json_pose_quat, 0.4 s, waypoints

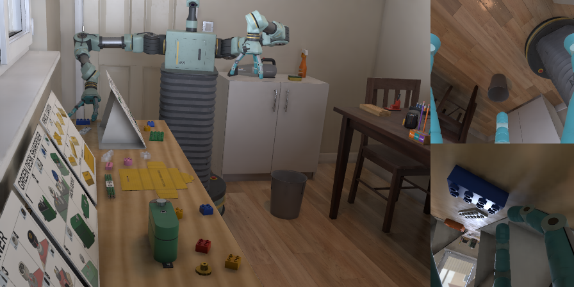R 452 -471 32, 63 12 -76, -20 98 -1, 74, tips 0 -103 135, 14 8 146, -13 8 147. L 527 269 305, 0 0 -100, 0 -100 0, 142, tips 0 82 147, 71 -41 147, -71 -41 147. Base. Camera 2658 -69 598, -95 9 -29, 7 99 7
{"right": {"position": [0.452, -0.471, 0.032], "rotation": [0.343, -0.095, 0.934, 0.030], "gripper": 0.074, "thumb": [0.000, -0.103, 0.135], "index": [0.014, 0.008, 0.146], "middle": [-0.013, 0.008, 0.147]}, "left": {"position": [0.527, 0.269, 0.305], "rotation": [0.000, -1.000, 0.000, 0.001], "gripper": 0.142, "thumb": [0.000, 0.082, 0.147], "index": [0.071, -0.041, 0.147], "middle": [-0.071, -0.041, 0.147]}, "base": [0.000, 0.000, 0.000]}

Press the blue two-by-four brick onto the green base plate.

{"right": {"position": [0.448, -0.476, 0.057], "rotation": [0.313, -0.176, 0.933, 0.028], "gripper": 0.072, "thumb": [0.000, -0.101, 0.136], "index": [0.013, 0.008, 0.146], "middle": [-0.013, 0.009, 0.147]}, "left": {"rotation": [0.000, -1.000, 0.000, 0.000]}}
